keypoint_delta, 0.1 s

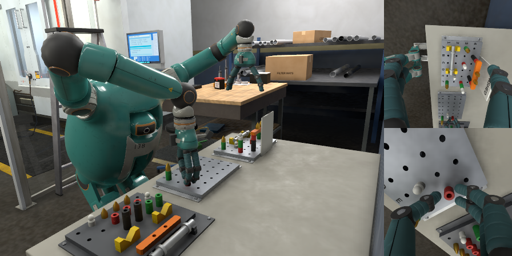R -30 352 729, -1 100 -3, 42 -2 -91, 21, tips 0 -20 145, 12 19 147, -12 19 147. L 217 164 1176, 0 100 0, 82 0 -58, 126, tips 0 75 145, 12 -74 147, -12 -74 147. Base. Camera 390, -1 27 96, 100 4 0

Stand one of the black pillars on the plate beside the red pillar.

R493477489498500504502500496t500500500i500500500m500501500 L500500500 B500500500
